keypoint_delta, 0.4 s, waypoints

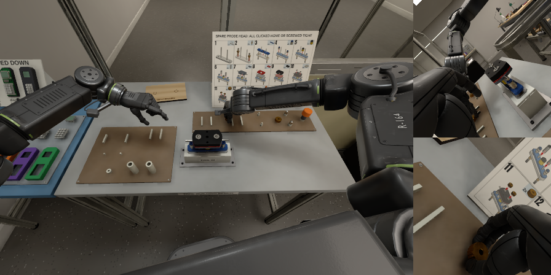R 92 519 486, 0 100 0, -10 0 99, 19, tips 13 24 104, 20 55 105, 5 56 105, -8 34 50, -17 33 45. L -164 400 363, 43 90 -6, -89 43 12, 46, tips 12 1 103, 13 -79 103, 5 -36 62, -8 -33 55, -18 -32 50. Base. Head -13 53. Camera 533, 0 80 59, 100 0 0

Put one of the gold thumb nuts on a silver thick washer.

R500493500498500514501500485t501514496i499494498m501493498r500500499l501499500 L500500500504498499496502501t500500500i500501500m500500500r500500499l500500500 B500500500 E500500
